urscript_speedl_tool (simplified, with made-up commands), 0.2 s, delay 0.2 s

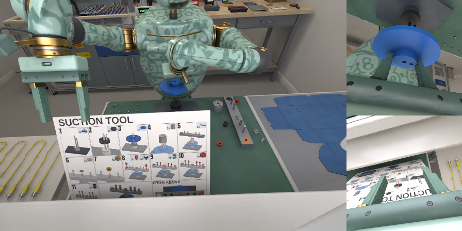R -245 243 260, -1 87 -50, -100 -2 -1, 75. L -10 390 610, -12 83 54, -98 -1 -20, 47. Base. Camera 577, -3 70 72, 100 5 0

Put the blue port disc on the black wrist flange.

right: speedl(in_tool([0.000, 0.000, 0.000, 0.00, 0.00, 0.00]), a=5)
right: rq_move(81)
left: speedl(in_tool([0.040, 0.001, 0.062, 0.00, 0.00, 0.00]), a=5)
left: rq_move(169)
set_base([0.000, 0.000, 0.00])
